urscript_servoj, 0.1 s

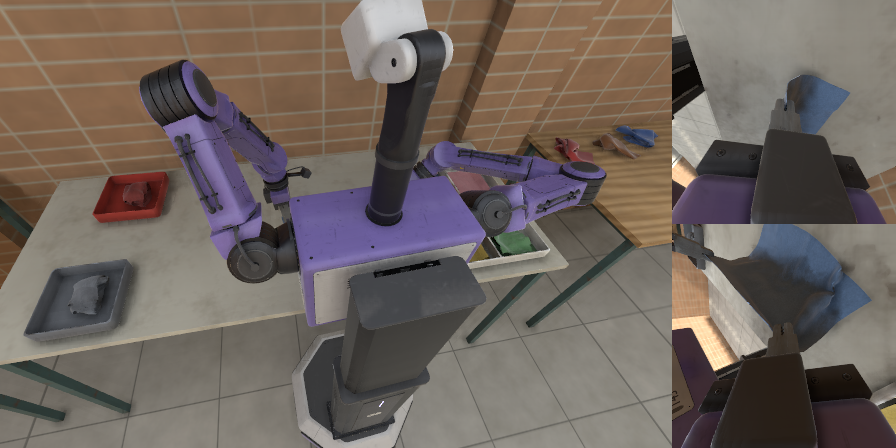R joints 137 87 29 136 -42 -60 16, 338 -162 958, -5 71 -70, 49 -59 -64, 2. L joints 155 15 16 131 -8 -42 125, 350 163 941, -14 -13 -98, 99 -3 -14, 2. Torso joints 754. Base. Camera -306 190 1667, 63 -17 -76, -23 -97 3
servoj([2.3885, 1.5232, 0.5146, 2.3700, -0.7265, -1.0544, 0.2746]) # right
rq_move(249) # right
servoj([2.7024, 0.2586, 0.2750, 2.2876, -0.1358, -0.7273, 2.1852]) # left
rq_move(250) # left
set_torso([0.754])
set_base([0.000, 0.000, 0.0000])

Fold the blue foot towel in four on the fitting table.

servoj([2.3937, 1.5183, 0.5239, 2.3584, -0.7071, -1.0596, 0.2385]) # right
rq_move(255) # right
servoj([2.7140, 0.2602, 0.2749, 2.2787, -0.1296, -0.7457, 2.1885]) # left
set_base([0.000, 0.000, 0.0002])
